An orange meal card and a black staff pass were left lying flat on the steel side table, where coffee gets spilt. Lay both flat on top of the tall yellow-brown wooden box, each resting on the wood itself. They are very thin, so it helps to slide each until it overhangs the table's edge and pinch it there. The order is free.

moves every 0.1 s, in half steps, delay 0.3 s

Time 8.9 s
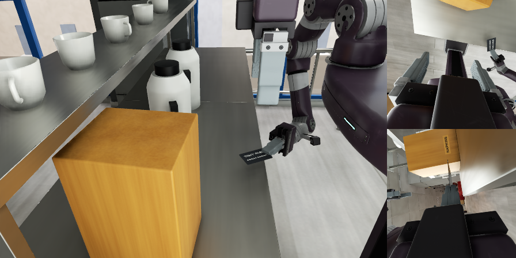C531 R547621414429501430500600501000e586560479 L525541345500600500511500599094e581449327

R436402482498480501500
R436404479498478504500
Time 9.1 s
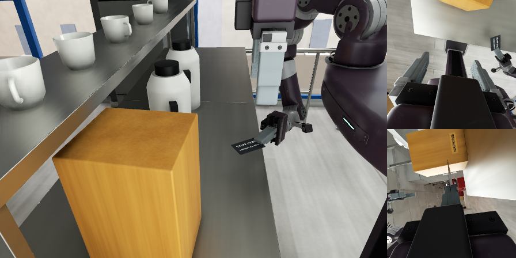C531 R540611414433502426501600501000e572549479 L524542345500600500511500599094e581449327

R437406476498476504500
R437404473497476502500
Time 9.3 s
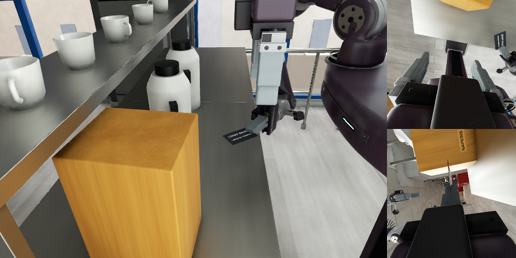C531 R533601412438502421502600501000e561538476 L524542345500600500511500599094e581449327

R438404471498476501500
R437408466498476501500
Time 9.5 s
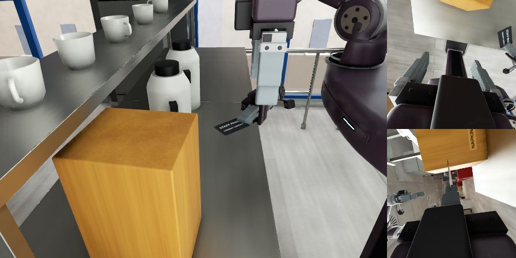C531 R526592410445501417501600501000e551527470 L524542345500600500511500599094e581449327

R437412459498474501500
R437418452498476501500
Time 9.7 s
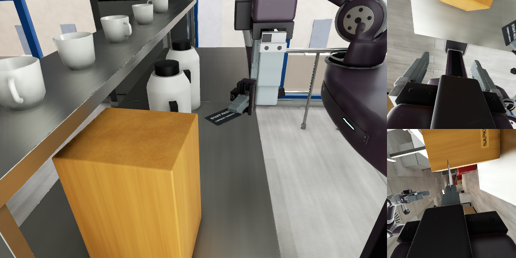C531 R520582407452501412501600501000e545516464 L524542345500600500511500599094e581449327

R436424445498478501500
R437432435498480501500
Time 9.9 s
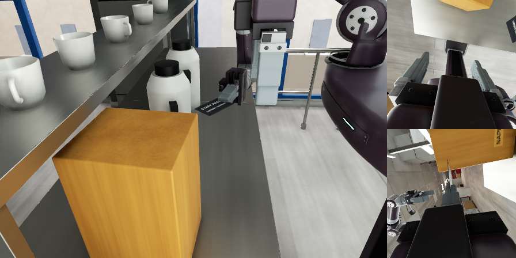C531 R513573404460501408501600501000e541506457 L524542345500600500511500599094e581449327

R437442425498482501500
R444458410498488501500
